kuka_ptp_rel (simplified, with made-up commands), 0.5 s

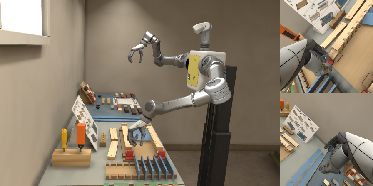R joints 40 77 -2 139 83 -96 50, 503 -322 1366, 0 1 -100, 98 21 0, 62, tips 12 12 134, 25 90 136, 6 89 136, -11 90 131. L joints 28 74 -58 110 50 -42 32, 554 407 946, -16 8 -98, -92 35 17, 20, tips 16 -32 134, 26 -69 136, 7 -69 135, -11 -43 71. Torso joints 905. Base. Camera 748 1664 1475, -14 -97 -18, -99 14 6

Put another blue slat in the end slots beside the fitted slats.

R: GRIP(61.8)
L: PTP_REL {A1 -10.54, A2 1.08, A3 8.61, A4 -9.85, A5 -7.65, A6 10.37, A7 10.91}
L: GRIP(20.7)
